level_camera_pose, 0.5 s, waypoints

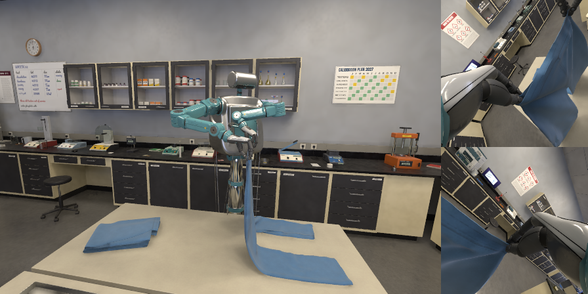R 145 231 1001, 35 89 -29, 85 -43 -31, 0, tips 15 37 125, 21 50 125, 4 48 125. L 200 230 1296, 8 99 -6, -79 10 60, 0, tips 16 -41 126, 23 -50 126, 6 -52 126. Base. Camera 778, 0 18 98, 100 -1 0
R536558500535589471585457469000t500500500i500500500m500500500 L550558574508599494421510560000t500500500i500500500m500500500 B500500500

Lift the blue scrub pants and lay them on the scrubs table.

Rt504532485i498479490m501491495 L550557574508599494420510559000t503466484i496520490m499511494
